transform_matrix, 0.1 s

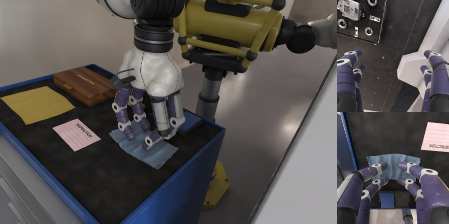R 815 -9 33, 1 -1 -100, -24 -97 0, 30, tips 29 -28 234, 29 28 234, -29 28 234, -29 -28 235. L 517 868 133, 0 0 -100, 0 -100 0, 202, tips 29 117 235, 29 -117 234, -29 -117 234, -29 117 234. Camera 1250 206 417, -79 -29 -54, -40 91 10
right matrix: 0.971 -0.238 0.008 0.815 -0.238 -0.971 -0.007 -0.009 0.009 0.005 -1.000 0.033; gripper: 0.030; thumb: 0.029 -0.028 0.234; index: 0.029 0.028 0.234; middle: -0.029 0.028 0.234; ring: -0.029 -0.028 0.235
left matrix: 1.000 0.000 0.000 0.517 0.000 -1.000 0.000 0.868 0.000 0.000 -1.000 0.133; gripper: 0.202; thumb: 0.029 0.117 0.235; index: 0.029 -0.117 0.234; middle: -0.029 -0.117 0.234; ring: -0.029 0.117 0.234

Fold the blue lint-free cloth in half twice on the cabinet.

right matrix: 0.971 -0.238 0.017 0.815 -0.238 -0.971 -0.011 -0.010 0.019 0.007 -1.000 0.025; gripper: 0.031; ring: -0.029 -0.028 0.234
left matrix: 1.000 0.000 0.000 0.517 0.000 -1.000 0.000 0.867 0.000 0.000 -1.000 0.134
